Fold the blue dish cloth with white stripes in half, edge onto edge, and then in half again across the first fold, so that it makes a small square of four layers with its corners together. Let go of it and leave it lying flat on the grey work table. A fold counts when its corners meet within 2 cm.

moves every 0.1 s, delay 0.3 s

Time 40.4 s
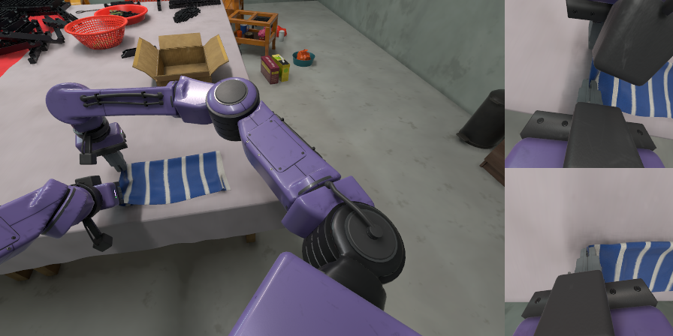C547 R408618359500599512591495541003e490559339 L414616336488570570597492524003e410542221

R476487494507496503500e486500487 L477487494513500502500
R476486494507495504500e485497487 L476487494514500503500
R477487495507495504500 L476487494514500503500
R478487495507496504500 L476487494513500503500
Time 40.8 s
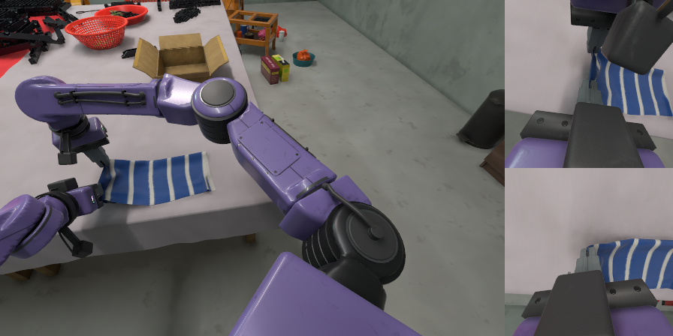C547 R400612357496598521589494545003e485559334 L406610333486558580597492523003e403544212

R481489496505497503500 L480489495511500502500
R485491497504497502500 L485492496509500502500
hold
R497498500
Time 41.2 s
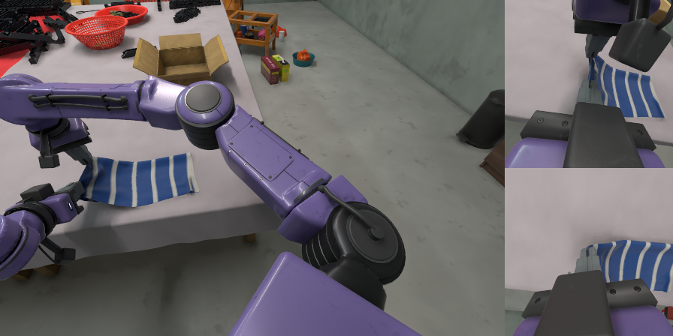C547 R392608355490596528587494549003e480557330 L398606331484544588597492521003e395554204

hold
R500500500 L500500499
hold
R501500500 L501500500
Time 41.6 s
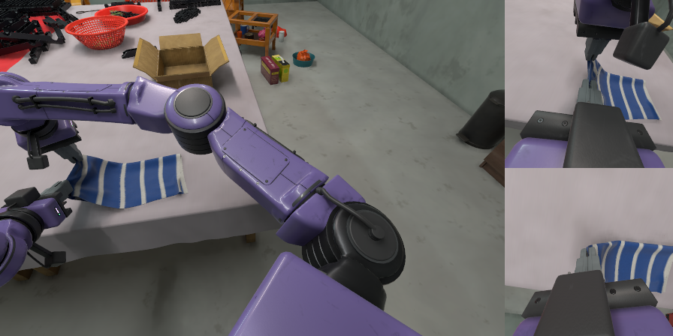C547 R389606355489595530586494550003e479557328 L395604331484538591597491521003e394558201

R510500503498501499500 L511499502497500499500
R521498506495503498500 L522498505493499499500
R534497509492505496500 L536496509489498498500
R544497511489506494500 L545496511486498497500
